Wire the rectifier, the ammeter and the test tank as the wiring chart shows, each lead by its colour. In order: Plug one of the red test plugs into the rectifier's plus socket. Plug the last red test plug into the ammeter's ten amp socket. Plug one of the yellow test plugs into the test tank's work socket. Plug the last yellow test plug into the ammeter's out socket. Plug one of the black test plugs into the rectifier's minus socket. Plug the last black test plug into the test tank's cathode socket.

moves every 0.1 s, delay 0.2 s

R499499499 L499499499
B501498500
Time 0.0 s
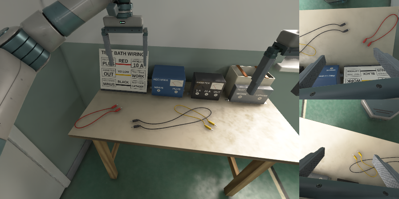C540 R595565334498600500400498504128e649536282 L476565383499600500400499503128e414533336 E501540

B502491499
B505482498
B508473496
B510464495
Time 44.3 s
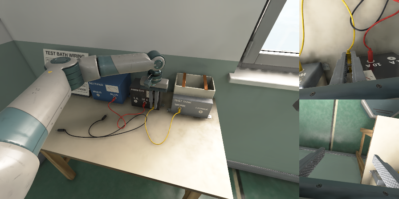C540 R615564311498600501403498525128e657535249 L504629387499600499403499525012e426559353 E514540

L503500508
L500499500501500499500
hold
hold
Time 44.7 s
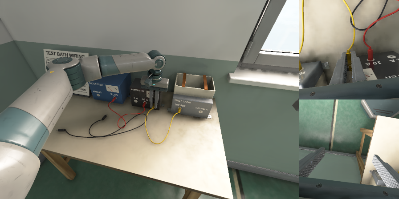C540 R615564312498600501403498525128e657535250 L504629388498600498403499525012e428559354 E514540

hold
hold
hold
L501499499501501499500
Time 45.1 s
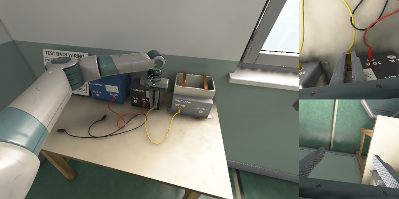C540 R615564311498600501403498525128e657535249 L504629387499600499403499525012e426559353 E514540

hold
hold
L501499498501500499500
hold
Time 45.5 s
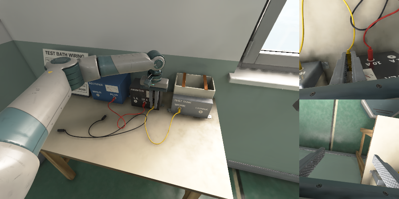C540 R615564311498600501403498525128e657535249 L504629387499600499403499525012e426559353 E514540

hold
hold
L499499499500500500500
hold
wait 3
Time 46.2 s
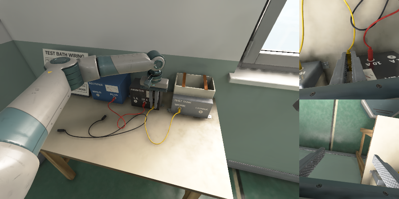C540 R615564311498600501403498525128e657535249 L504629387499600500403499524012e426559353 E514540

hold
L499499499
hold
L499499499500500500519
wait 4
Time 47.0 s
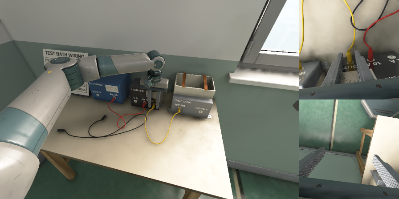C540 R615564311498600501403498525128e657535249 L504629387499600500403499524031e426559353 E514540

L498491495
L497479489500501499504
L486472480
L469475472500502499500
L448485473500504500500
L430494483499505500500e436497483
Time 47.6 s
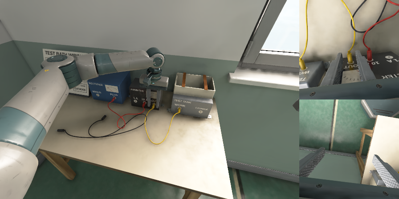C540 R615564311498600501403498525128e657535249 L502623383499600500403499525035e419555352 E514540

L419500493499507500500e431499476
L415502499499507500500
L414502500499507500500
L414501501499507501500
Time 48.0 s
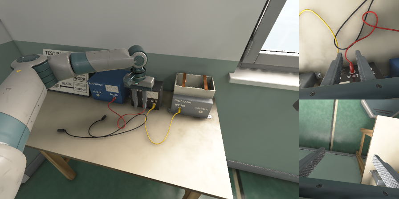C540 R615564311498600501403498525128e657535249 L480621378500600500405500531035e397554345 E514540

L416504501500507501500
L421508501500506501500e450502465
L438516500500505500500
L460522500
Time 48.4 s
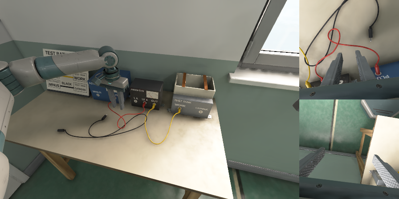C540 R615564311498600501403498525128e657535249 L452622379500600500408500539035e376556332 E514540

L480521499
hold
L498505499500500501500
L500500499
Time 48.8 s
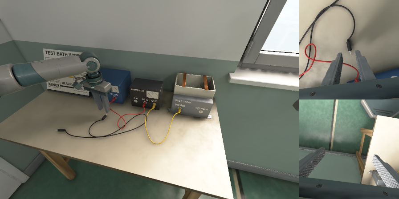C540 R615564311498600501403498525128e658535249 L438629379500600500409500542035e369558327 E514540

hold
hold
hold
hold
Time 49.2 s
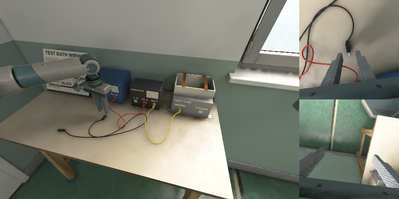C540 R615564311498600501403498525128e657535249 L438629379499600500409500542035e370558327 E514540

L501499499
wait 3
L500500499
L498506495500499500500
L496514490500497500500
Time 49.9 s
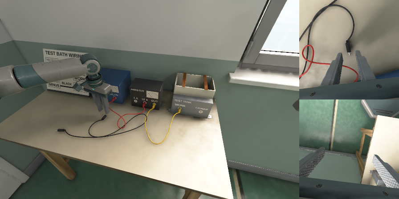C540 R615564311498600501403498525128e657535249 L438629379499600500409500542035e370558327 E514540

L495521488
L496523488
L497519492500499500500
L498514495
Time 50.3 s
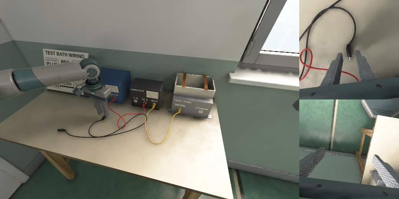C540 R615564311498600501403498525128e657535249 L437635376499600500408499540035e368560326 E514540

L499507497
L500503498
hold
L500499499501500499492
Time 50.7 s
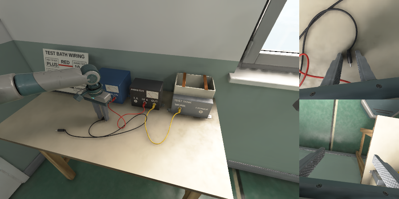C540 R615564311498600501403498525128e657535249 L437639375499600500408499539035e368562325 E514540

hold
hold
L500499500500500500500
L500499500500500500474
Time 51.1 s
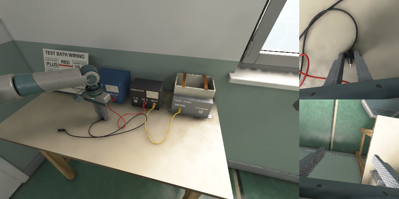C540 R615564311498600501403498525128e657535249 L437639375500600500408500539027e367562325 E514540

hold
hold
hold
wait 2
L499488500
